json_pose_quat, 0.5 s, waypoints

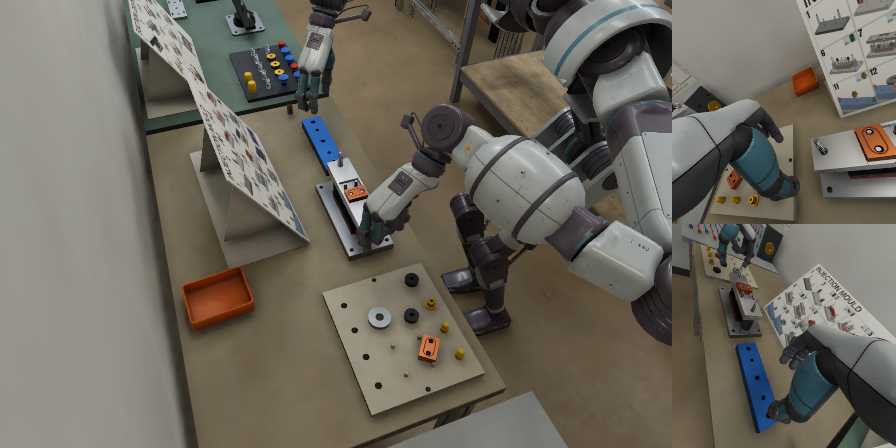R 612 -123 140, 1 -1 -100, 58 82 0, 71, tips 21 12 153, 34 103 155, 9 104 155. L 547 339 115, 1 1 -100, -87 -50 -2, 45, tips 22 -14 153, 21 -104 154, 8 -54 93. Base. Camera 756 941 885, -12 -64 -76, -98 18 0
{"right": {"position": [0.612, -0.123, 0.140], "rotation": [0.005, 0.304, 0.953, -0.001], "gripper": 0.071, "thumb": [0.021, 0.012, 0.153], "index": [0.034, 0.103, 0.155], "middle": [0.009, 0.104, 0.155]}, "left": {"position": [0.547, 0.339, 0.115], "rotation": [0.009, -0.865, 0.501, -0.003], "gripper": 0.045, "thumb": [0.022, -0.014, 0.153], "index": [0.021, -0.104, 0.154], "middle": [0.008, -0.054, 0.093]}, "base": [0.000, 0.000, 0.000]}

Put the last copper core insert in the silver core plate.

{"right": {"rotation": [0.005, 0.304, 0.953, -0.002], "thumb": [0.022, 0.012, 0.153]}, "left": {"position": [0.520, 0.462, 0.098], "rotation": [0.003, -0.932, 0.362, -0.005], "gripper": 0.035, "thumb": [0.022, -0.023, 0.153], "index": [0.022, -0.092, 0.154], "middle": [0.009, -0.054, 0.093]}}
